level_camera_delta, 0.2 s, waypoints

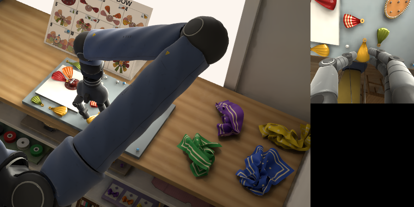R -111 1357 1184, 0 100 0, 92 0 -38, 32, tips 0 -26 176, 15 25 178, -15 31 179. Camera 1416, 6 73 68, 100 -8 0

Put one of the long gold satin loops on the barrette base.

R500496501500500500485t500506498i500495499m500493499
